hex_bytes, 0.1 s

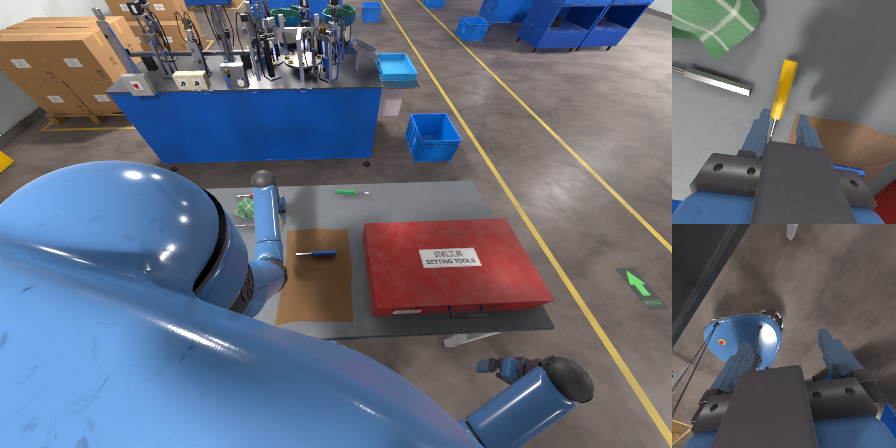R 465 773 5, 0 100 0, 85 0 -53, 94. L -239 750 541, 0 100 0, 99 0 10, 40. Base. Head 32 55. Camera 1610, 0 82 57, 100 0 0

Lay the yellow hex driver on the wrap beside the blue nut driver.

80080080080080080000083C7DB827806800855939800800800800800
